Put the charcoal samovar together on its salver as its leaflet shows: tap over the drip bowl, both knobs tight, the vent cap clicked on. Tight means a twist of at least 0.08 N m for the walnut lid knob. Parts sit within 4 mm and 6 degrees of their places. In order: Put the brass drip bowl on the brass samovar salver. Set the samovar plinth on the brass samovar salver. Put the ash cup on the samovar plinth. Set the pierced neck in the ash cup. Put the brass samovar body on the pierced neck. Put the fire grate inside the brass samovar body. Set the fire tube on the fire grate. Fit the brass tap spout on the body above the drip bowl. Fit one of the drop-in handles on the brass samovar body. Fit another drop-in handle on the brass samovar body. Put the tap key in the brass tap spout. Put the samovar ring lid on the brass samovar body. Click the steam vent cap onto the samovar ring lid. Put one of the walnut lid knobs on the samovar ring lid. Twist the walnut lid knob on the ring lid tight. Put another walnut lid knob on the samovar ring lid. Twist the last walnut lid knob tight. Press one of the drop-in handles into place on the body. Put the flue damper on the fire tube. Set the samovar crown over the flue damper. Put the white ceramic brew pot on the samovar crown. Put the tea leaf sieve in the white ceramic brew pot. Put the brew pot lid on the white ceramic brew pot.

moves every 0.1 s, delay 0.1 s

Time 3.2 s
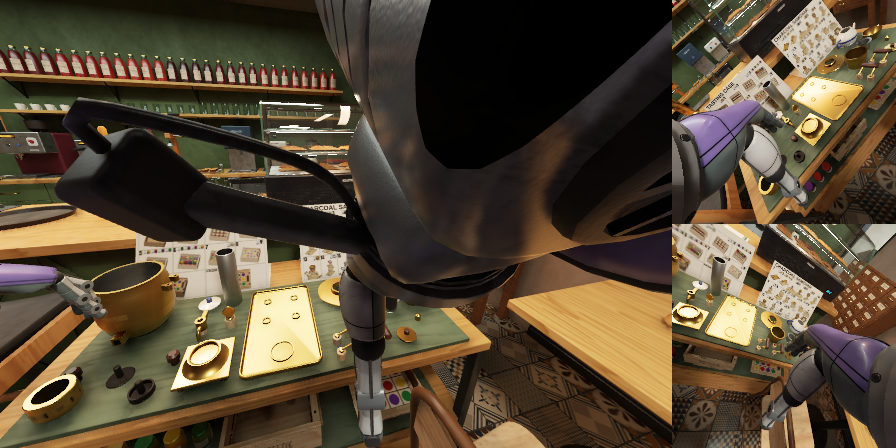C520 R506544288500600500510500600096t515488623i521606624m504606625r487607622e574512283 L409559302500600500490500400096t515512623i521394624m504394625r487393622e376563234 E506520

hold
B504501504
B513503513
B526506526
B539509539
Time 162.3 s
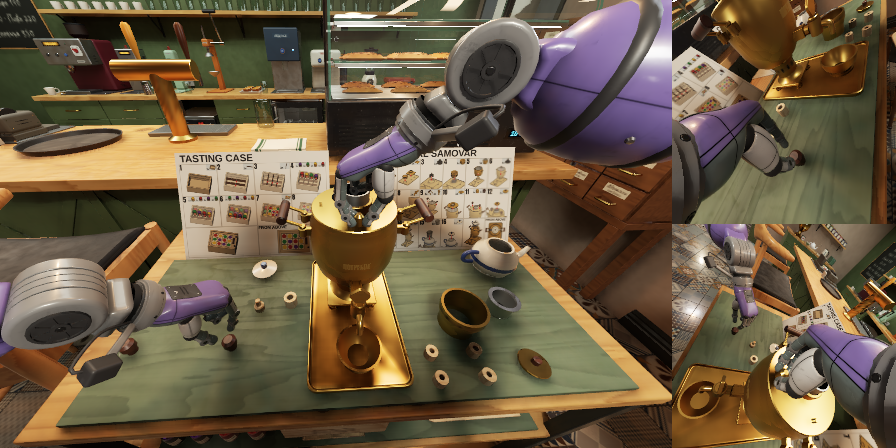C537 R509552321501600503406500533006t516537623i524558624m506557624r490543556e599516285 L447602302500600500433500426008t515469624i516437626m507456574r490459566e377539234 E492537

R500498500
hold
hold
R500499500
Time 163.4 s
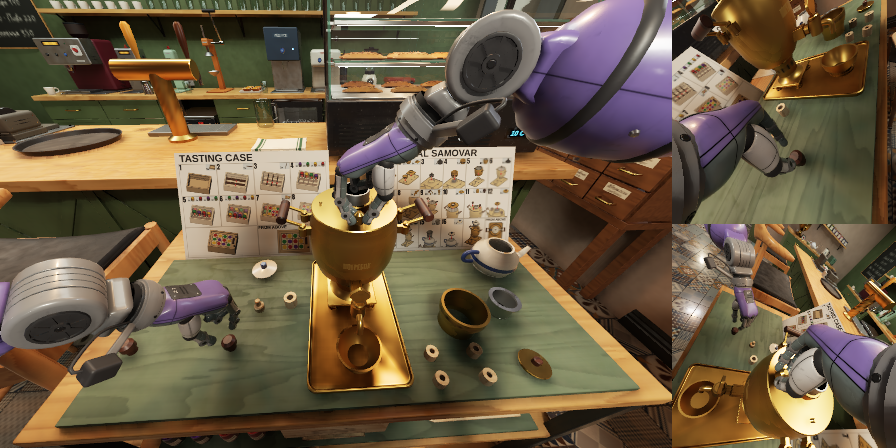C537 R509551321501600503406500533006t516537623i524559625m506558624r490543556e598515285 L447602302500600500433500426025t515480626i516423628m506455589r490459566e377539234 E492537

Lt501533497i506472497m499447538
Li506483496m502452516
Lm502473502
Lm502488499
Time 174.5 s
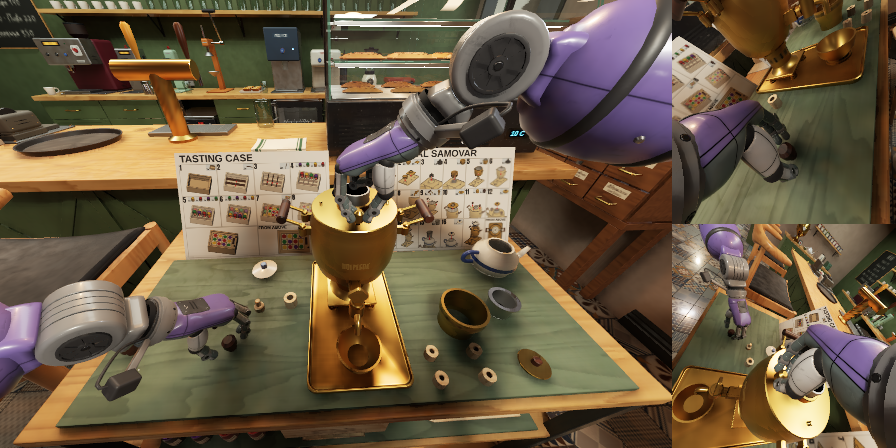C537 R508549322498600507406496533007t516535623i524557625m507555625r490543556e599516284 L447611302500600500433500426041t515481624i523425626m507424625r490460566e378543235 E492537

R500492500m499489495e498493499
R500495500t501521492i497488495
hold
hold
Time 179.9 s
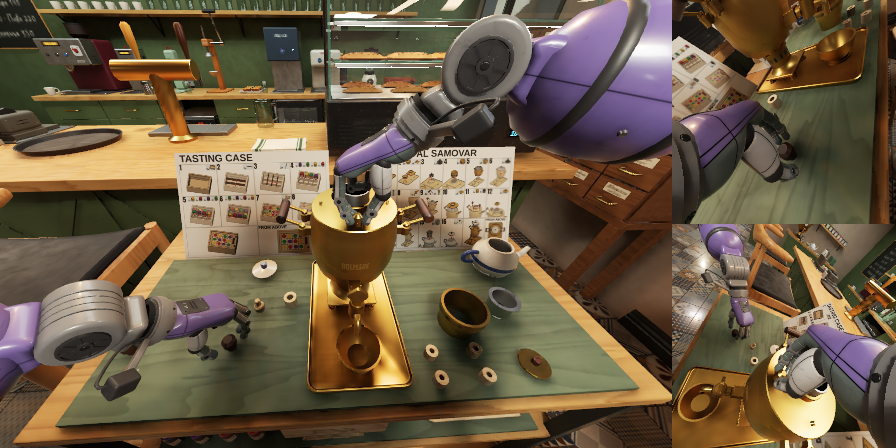C537 R508552322499600501406499533006t515535624i524557625m507555625r490541558e598517286 L447611302500600500433500426041t515481624i523425626m507424625r490460566e378543235 E492537

Rt503530487i497485494r500501498
hold
hold
hold
hold
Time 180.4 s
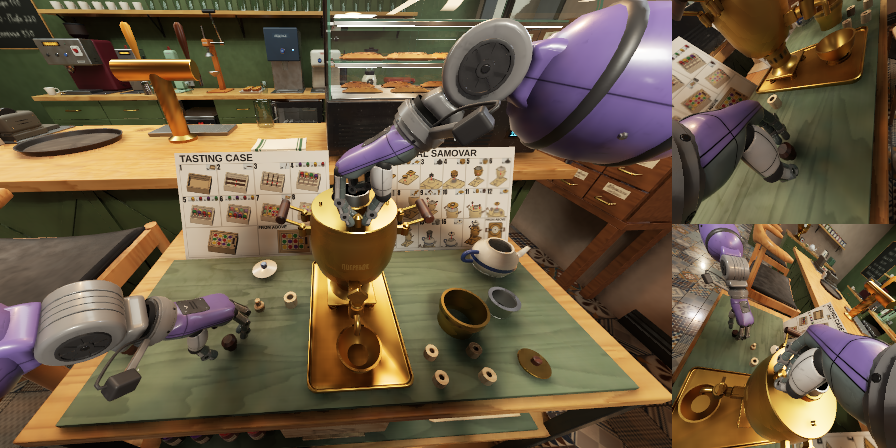C537 R508552322499600500406499533006t515535624i525557625m507555625r490542556e598517286 L447611302500600500433500426041t515481624i523425626m507424625r490460566e378543235 E492537

R501506501
R501502501
R501498501
R500495500
hold
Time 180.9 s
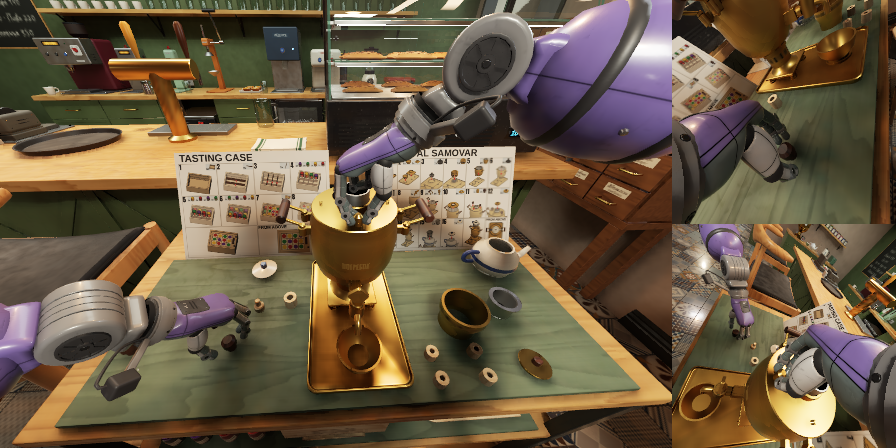C537 R508551322500600500406500533006t515536624i526557625m507555625r490542556e598516285 L447611302500600500433500426041t515481624i523425626m507424625r490460566e378542235 E492537

R500496500
R500498500
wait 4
R500501499
R501503499e501496498
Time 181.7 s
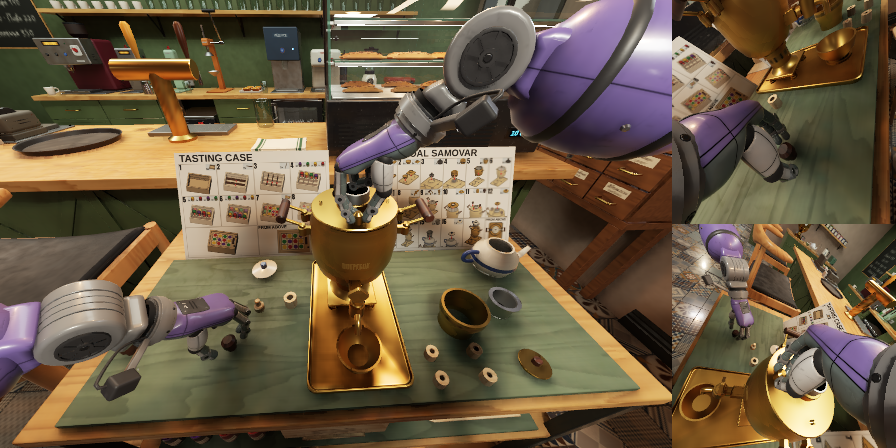C537 R508550322500600500406500533005t515536624i526557625m507555625r490542556e598516286 L447611302500600500433500426041t515481624i523425626m507424625r490460566e378542235 E492537

Re501496498
hold
R500500499t504525489i495486494m498487492r500501500
Rt503520492i496489496m498490494
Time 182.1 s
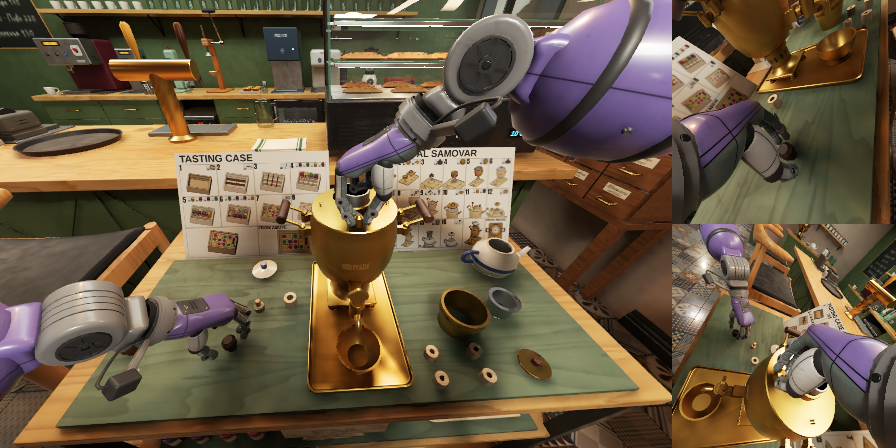C537 R508552322500600500406500533006t515536624i525557625m507555625r490542556e598516285 L447611302500600500433500426041t515481624i523425626m507424625r490460566e378543235 E492537

hold
hold
Rt503515495i498491497m500493497 Lt500497500i500503500m500503500
Rt501505499i499497499m500499500 Lt500491500i500509500m500508500
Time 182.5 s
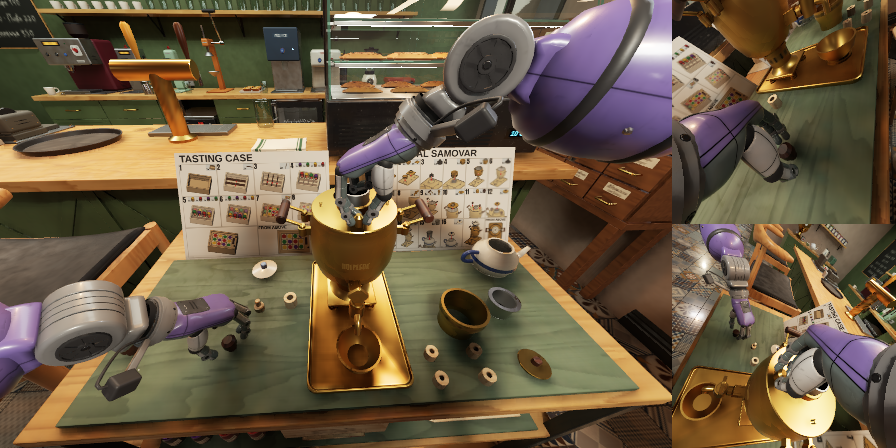C537 R508552322500600500406500533005t514536624i525558626m505553624r490543556e598516285 L447611302500600500433500426041t515481624i523425626m507425625r490460566e378543235 E492537

Rt500499500i499500500m500502501 Lt500488500i500513500m500512500
Rt500499500i500501500m500503501 Lt500488500i500513500m500512500
Rt500499499i500502499m500503500 Lt500490500i500507500m500511500
Rt500498499i500502499m500504500 Lt500499499i500502499m500500499
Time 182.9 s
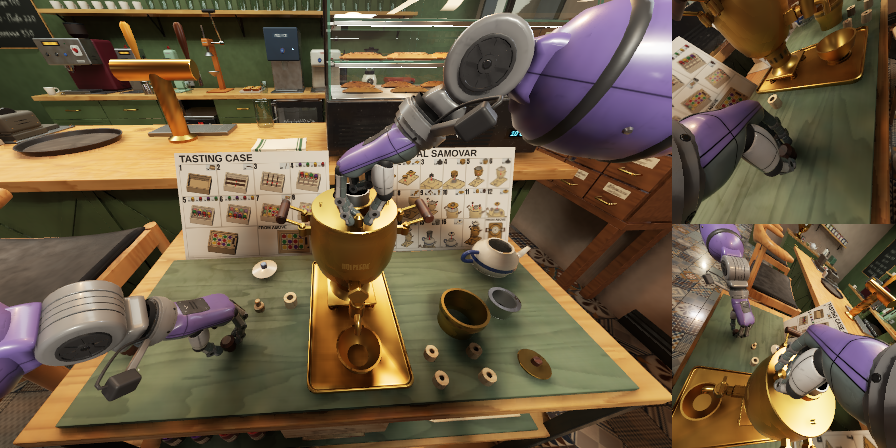C537 R508551322500600500406500533010t514533624i525560626m505556625r490543556e598516285 L447611302500600500433500426020t515471625i524437626m507436626r490460566e378543235 E492537

Rt500495500i500505500m500508500r500499501 Lt500494497i499503498m499501498r500500499
Rt500492500i499509500m501513500r500499505 Lt501489496i499505498m499503497r500500497
Rt501494501i499506501m501509501r500497507 Lt501488496m500505498
Ri499503500r500498507 Lt501489497i499506498r500500497
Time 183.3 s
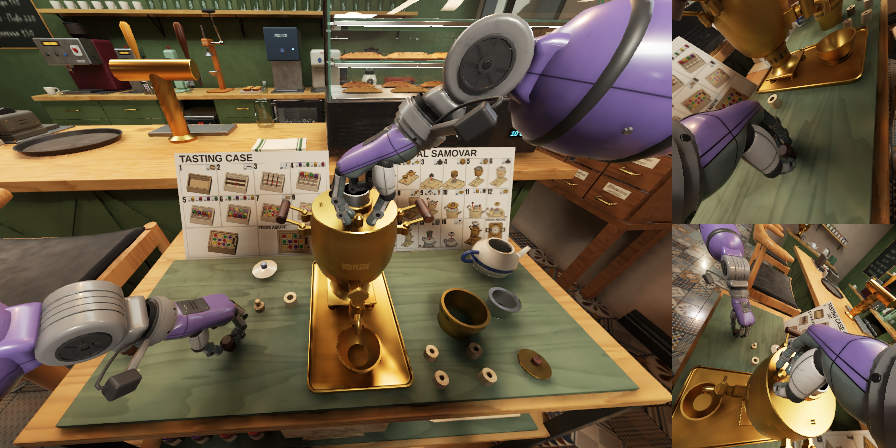C537 R508552322500600500406500533026t514527624i524568625m506568625r490541560e598516285 L447611302500600500433500426019t515470624i524437626m506436625r490460564e378543235 E492537

R500498500r500499505 Lr500500497
R500489500 Li499507498
R500480500r500500502 Lr500500497
R500473500 L500498500
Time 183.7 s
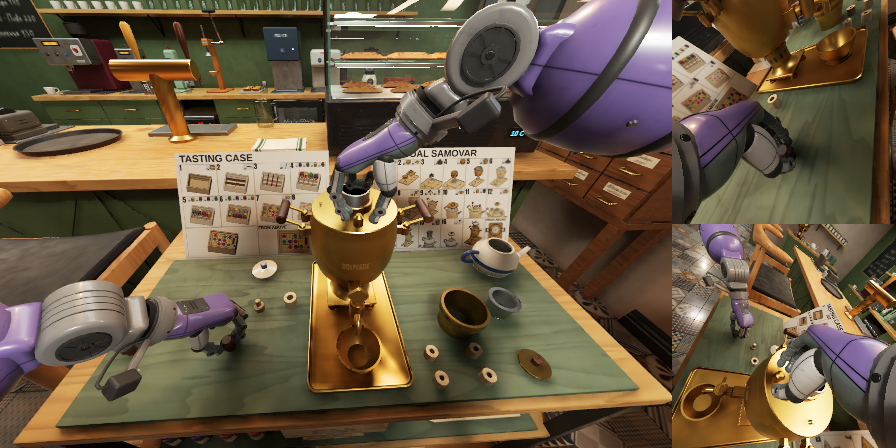C537 R508547322500600500406500533028t515526624i523568625m506568626r490540565e597514285 L447611302500600500433500426019t515470624i524437625m507436625r490460560e378543235 E492537

R503473499 L500495500r500499497
R517485494 L500488500
R533500489 L500480501500499500500
R544515485 L502467503500496500500r500499498e499486500
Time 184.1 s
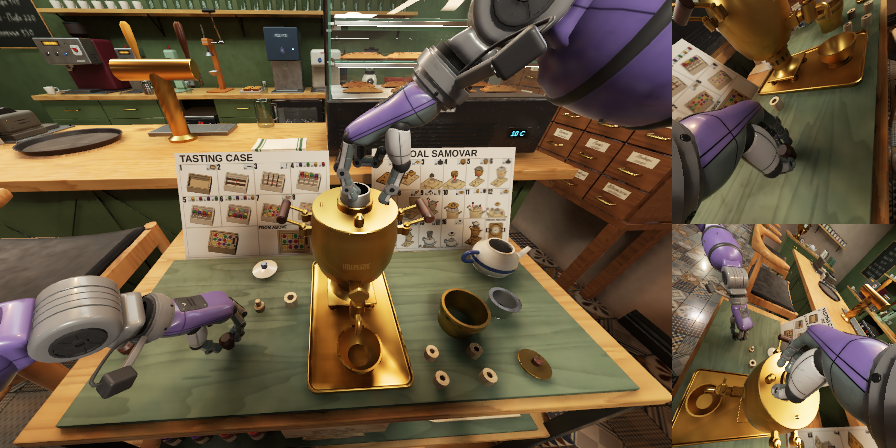C537 R515541319500600500406500533028t515526624i523568625m506568626r490540566e602514281 L447607302500600500433500425019t515470624i524437625m507436625r490459557e377541234 E492537

R548525484 L505456505500492500500
R549529483 L509451510500484500500
R548529483 L513452514500476500500
R549530483 L516455518500471500500
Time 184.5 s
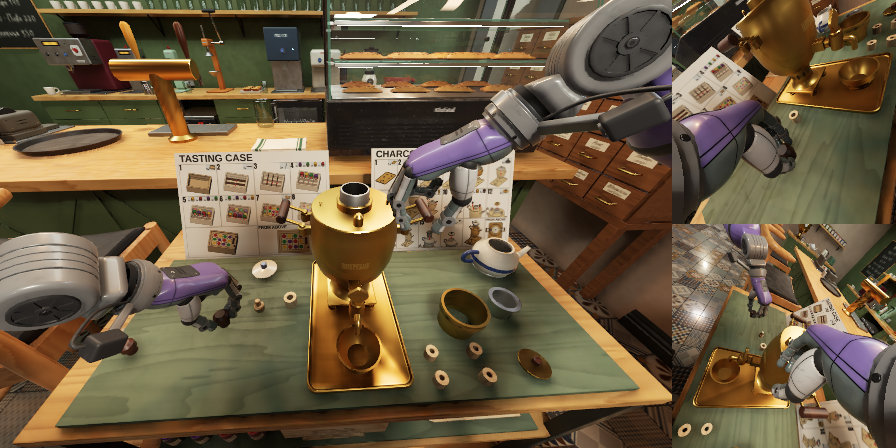C537 R535552313500600500406500533028t515526624i523568625m506568626r490540566e616524265 L450587305500600500451500413019t515470624i524437625m507436625r490458556e378535238 E492537

R549530484 L516460519500470501500
R550529484 L516462519500469501500
R549529483 L516462519500469500500e526476544
R549529483 L517462519500470500500e531472543
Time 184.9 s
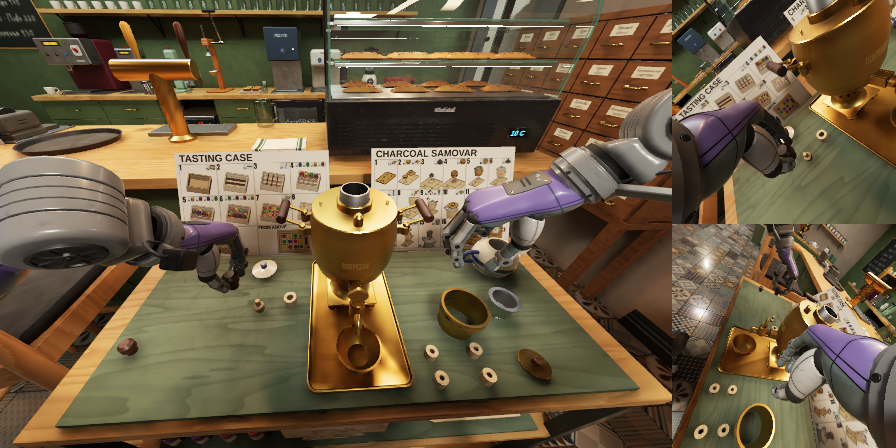C537 R555564306499600500406500533028t515526624i523568625m506568626r490540566e624532245 L456571313500600500492500400019t515470624i524437625m507436625r490458556e386528255 E492537

R549529483 L517462519500470501500
R550530484 L517462518500469501500
R548530484e501513461 L516461518500469500500e541470533
R546533484e499514466 L517462518500470500500t502490497r500499500e544457524
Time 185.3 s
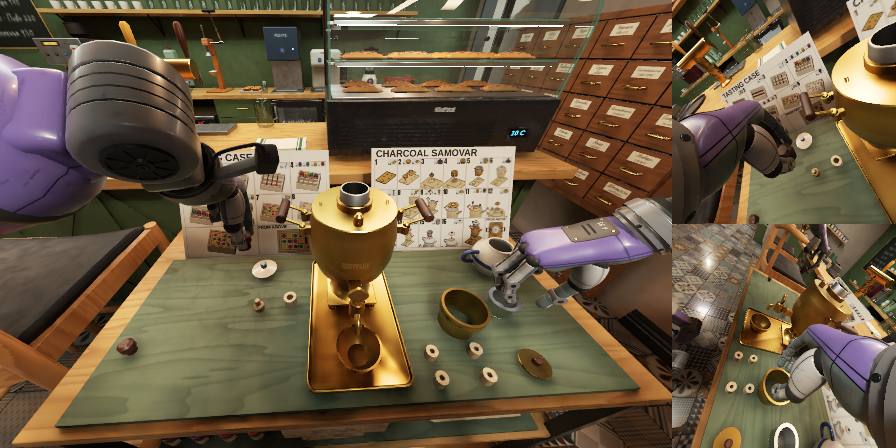C537 R576577299500600500406500533028t515526624i523568625m506568626r490540566e626536226 L463555321500600500536500407019t515470624i524437625m507436625r490458556e401516271 E492537

R541537486 L517463518500470501500e547450516
R533545488 L517463519500470501500e550456513
R525549492 L518464519500469501500e553462510
R514544496 L525471519500470500500e558472511
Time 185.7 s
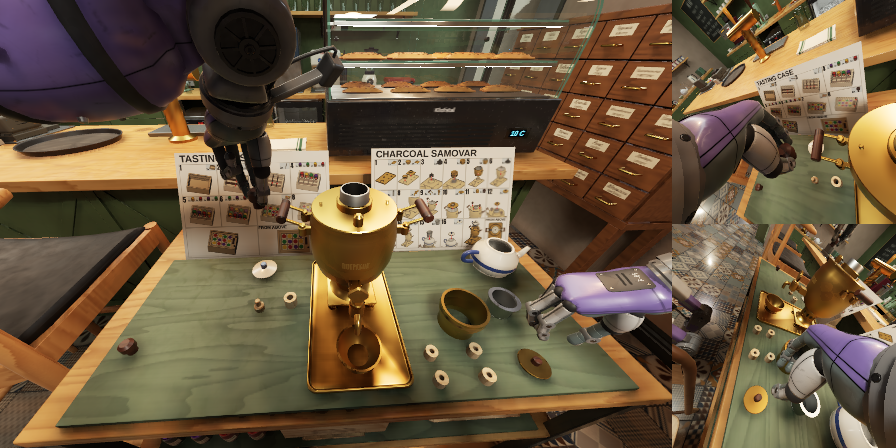C537 R590594294499600500406500533028t515526624i523568625m506568626r490540566e625540218 L470540328500600499572500430019t516470624i524437625m507436625r490457556e421498277 E492537

R506533498 L532480519501471500500e564480511
R502517499 L540501515501479501500e563492511
R500506499 L543519510501486501500e556504512
R500501500 L537526505500494500500
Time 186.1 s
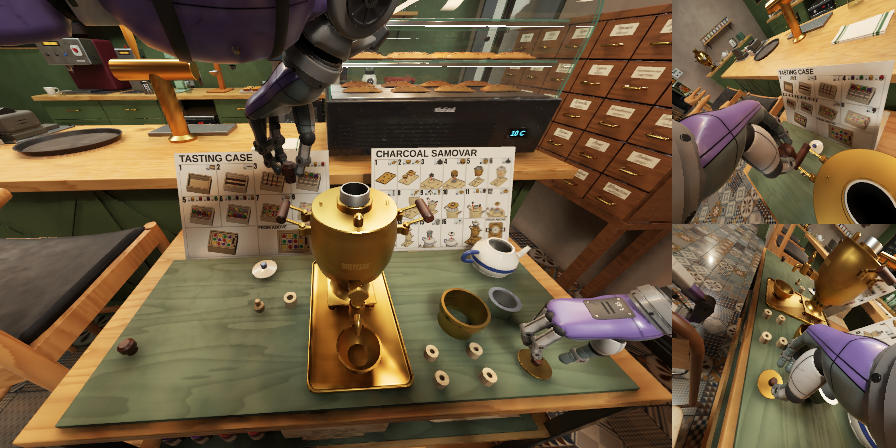C537 R591603293500600500406500533028t515526624i523568625m506568626r490540566e625540218 L485539334499600499590501456019t516470624i524437625m507436625r490457556e447494281 E492537

L525522503
L512513501e509511506
L504505500
hold
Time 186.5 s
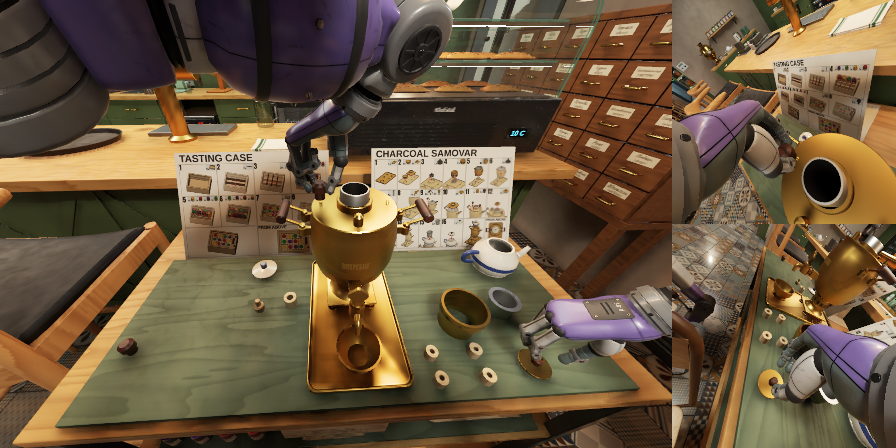C537 R591603293500600500406500533028t515526624i523568625m506568626r490540566e625540218 L492545335499600499591500458019t516470624i524437625m507436625r490457556e453498284 E492537

L500500500
hold
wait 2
L500504501501500500500
L501508501502500500500
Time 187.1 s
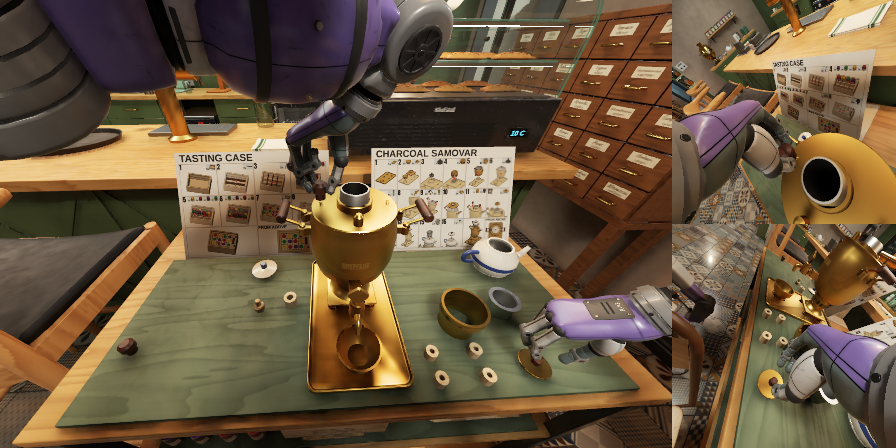C537 R591603293500600500406500533028t515526624i523568625m506568626r490540566e625540218 L492545335499600500591500458019t516470624i524437625m507436625r490457556e452498284 E492537

L501510501
L500509500
L500505500
hold
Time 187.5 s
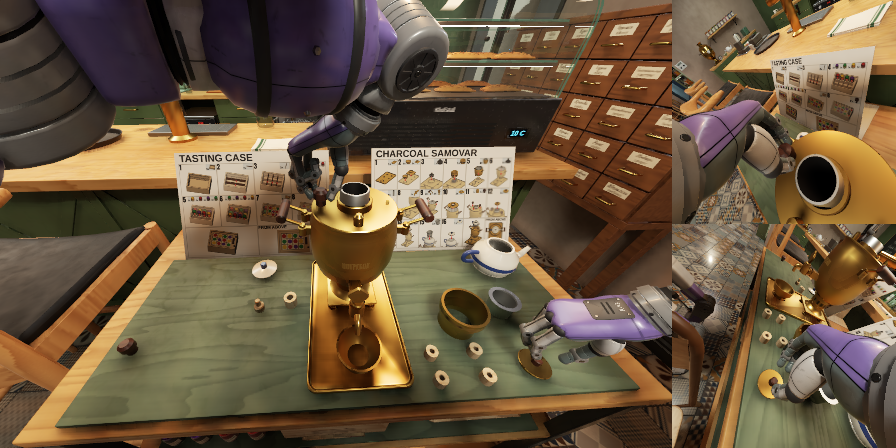C537 R591603293500600500406500533028t515526624i523568625m506568626r490540566e625540218 L493548335499600501591501458019t516470624i524437625m507436625r490457556e452500285 E492537

R500500500
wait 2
L500501500500514500500t501491498
L500501500500530500500t501492499i499505499
L500501499500546500500t501493499e457495493
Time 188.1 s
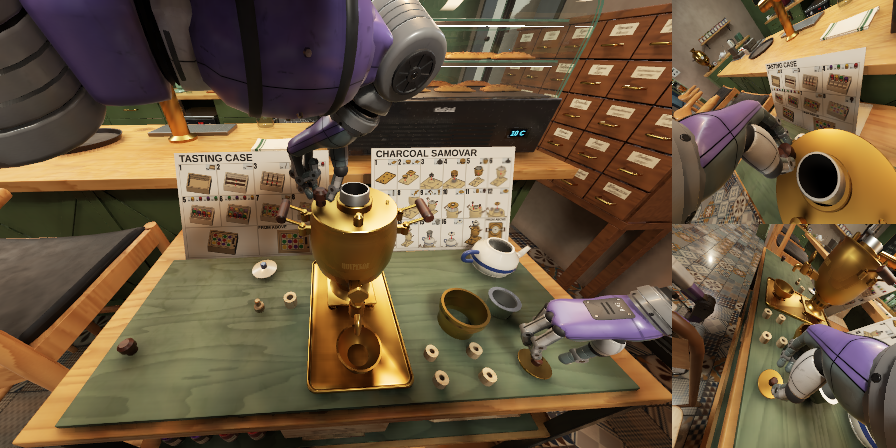C537 R591603293500600500406500533028t515526624i523568625m506568626r490540566e625540218 L492548335500600502581501441019t516471624i524437625m507436625r490457556e447499284 E492537

L500502499499555500500m500504499
L500502499499562500500m500503499e441508489
L499502499499562500500t501493498
L499501499500562499500e448521488
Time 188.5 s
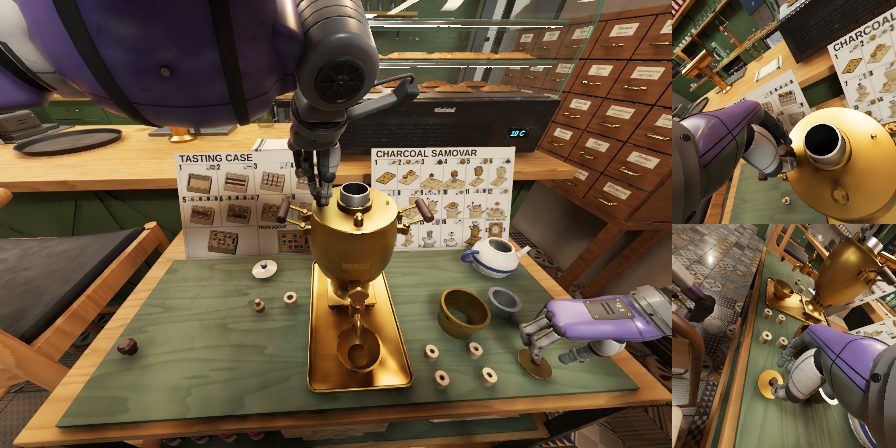C537 R591603293500600500406500533028t515526624i523568625m506568626r490540566e625540218 L493548335500600501512501401019t516471624i524437626m507436625r490457556e425502280 E492537

L499501499500559499500r500500501
L499501499500552499500
L499501500500541499500t499494499
L499501500500525499500
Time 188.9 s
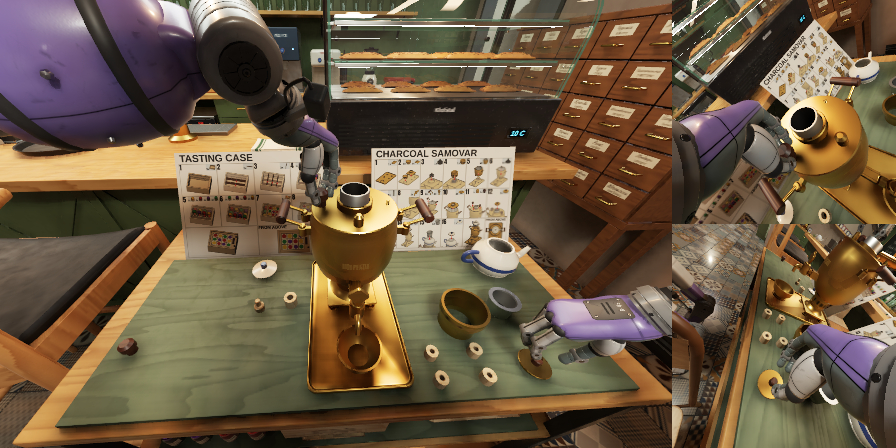C537 R591603293500600500406500533028t515526624i523568625m506568626r490540566e625540218 L492548335501600501443501418019t516471624i524437626m507436625r490457557e413512278 E492537

hold
L499501500
hold
Lt500495499i499503499m500502500
L499500500500498501500t500498500i500501500m500501500
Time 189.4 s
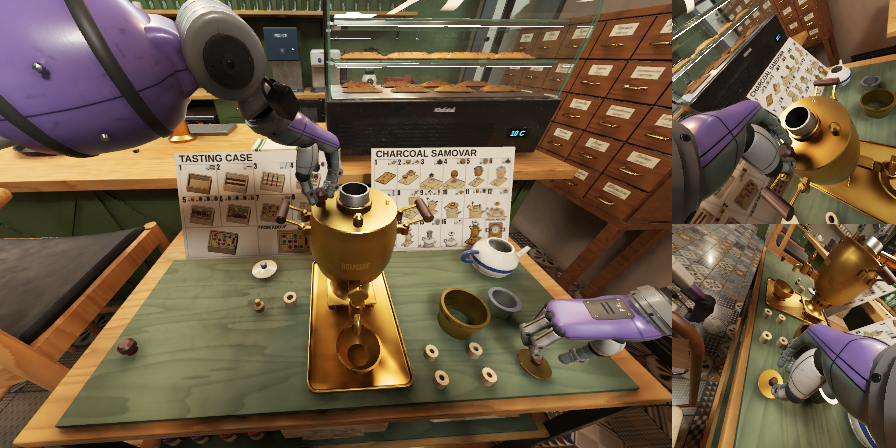C537 R591603293500600500406500533028t515526624i523568625m506568626r490540566e625540218 L492549335502600501436502423019t516471624i524437626m507436625r490457557e412513278 E492537

L499498499499494502500t500501500i500499500m500499500
L500499499499477502500i500499500e509482499
L501499499500459501500t500502500i500499500m500499500
L501499499500446500500t500503500i500498500m500498500
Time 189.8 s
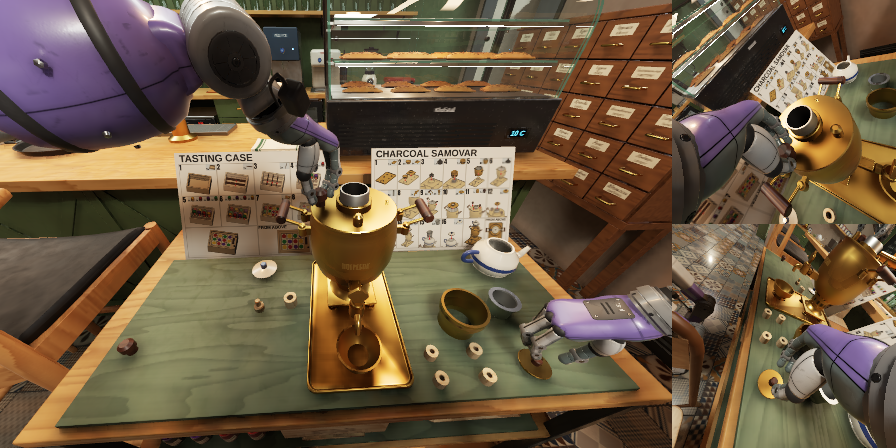C537 R591603293500600500406500533028t515526624i523568625m506568626r490540566e625540218 L492548335499600499454499411023t516472624i524435626m507434625r490457557e416507278 E492537

L501499500501440500500t500504500i500497500m500497500e540472507
L501500501501438501500i499497499m500497499
L502499501501436501500m500499499e558482510
L502500500500436501500i500498500r500501503
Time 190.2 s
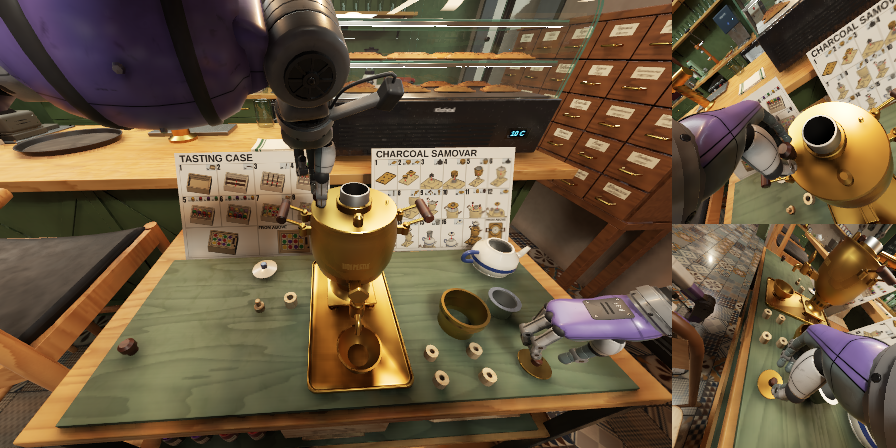C537 R591603293500600500406500533028t515526624i523568625m506568626r490540566e625540218 L492548335500600499535499406030t516476624i524432625m507430625r490457557e434499282 E492537

L501499500500436501500i500499500m500501500r500501505
L501500500500453501500t499500500r500501505e545504506
L501500500500477501500r500501505
Lr500502504
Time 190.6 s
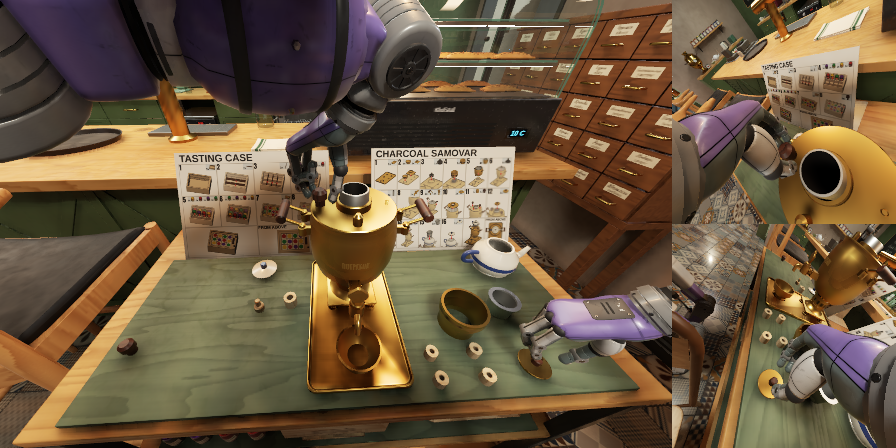C537 R591603293500600500406500533028t515526624i523568625m506568626r490540566e625540218 L492548335500600500590500456030t515476624i524431625m507431625r490458562e452499284 E492537

Lr500501503
L501501500500500500500t500499500r500501502
L501501500t500495500i500505500m500504501
Lt500495500
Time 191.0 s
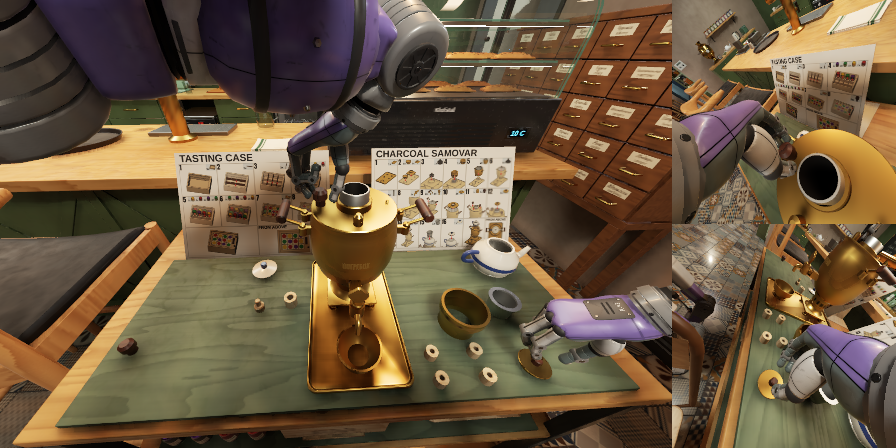C537 R591603293500600500406500533028t515526624i523568625m506568626r490540566e625540218 L493548335500600500591500458029t515475624i524431625m507431625r490460566e452499284 E492537

Lt500495500i500505500m500505500
Lt500499500i500501500m500501500
Lt500496499i500502499m499503499r500500499
Lt501494498i499503499m499503498r500500497
L500500500500509500500
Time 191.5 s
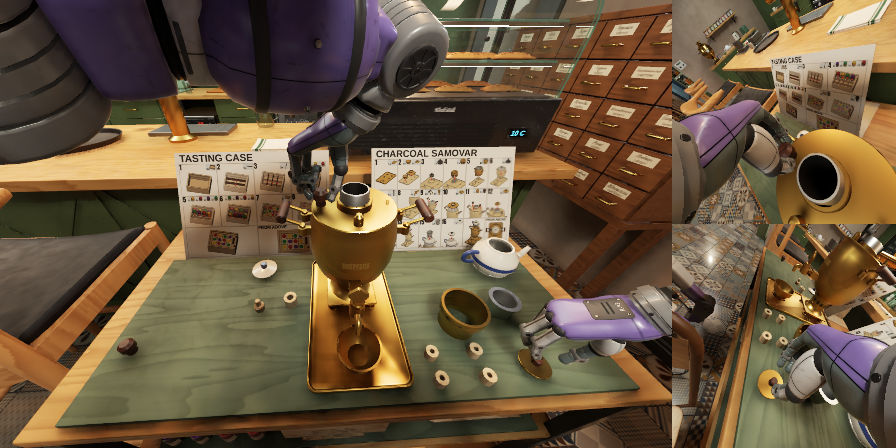C537 R591603293500600500406500533028t515526624i523568625m506568626r490540566e625540218 L493548335500600500591500458021t515470624i524434625m506434626r490460565e452499284 E492537

L500500500500523500500t500494499i499505499m500504499r500500497
L499500499500538500500t500495499r500500497
L499500499500551500500e453497492
L499500499500558499500r500500497
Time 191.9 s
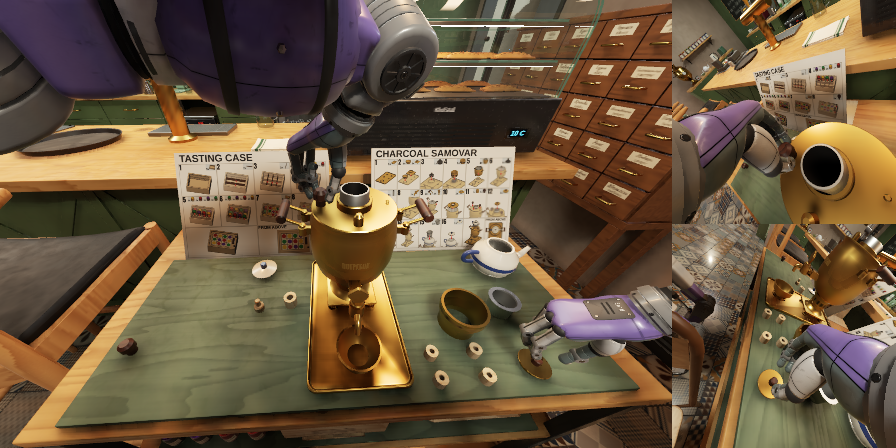C537 R591603293500600500406500533028t515526624i523568625m506568626r490540566e625540218 L493548335500600500568500427020t516470624i523435625m506435625r490460561e439498283 E492537

L499500499499562499500e443512489
L499500500499562499500
L500500500500562499500t499494499r500499499e455526491
L499500500500555499500
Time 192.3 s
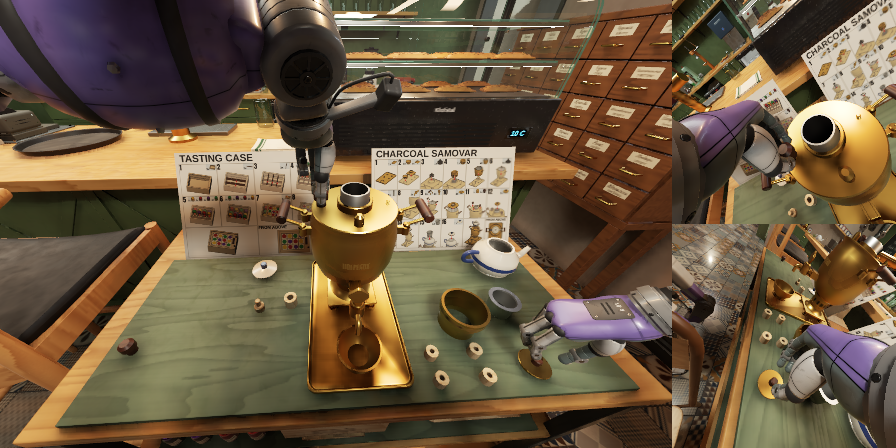C537 R591603293500600500406500533028t515526624i523568625m506568626r490540566e625540218 L492548335499600499487499401020t515470624i523435625m506435625r490460559e418505278 E492537

L499500500500545499500
L500500501500530499500i500504499r500499499
L500500501500513499500
hold
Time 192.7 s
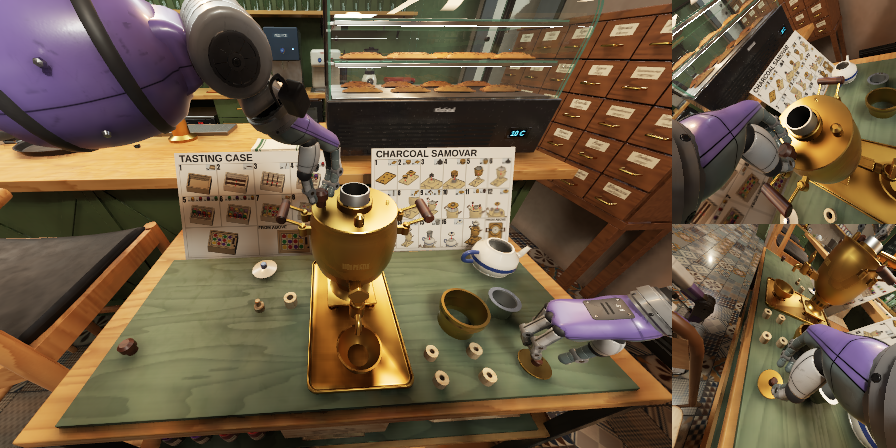C537 R591603293500600500406500533028t515526624i523568625m506568626r490540566e625540218 L492548335500600500436500423020t514470624i524435625m506435625r490458558e413512278 E492537

L500500500500500500500
Lr500499500
L500500500500499500500t500497499i500502499m500501499
L500500500500496500500t500501500i500499500m500499500r500501500
L500500499500483500500r500501500e504487498
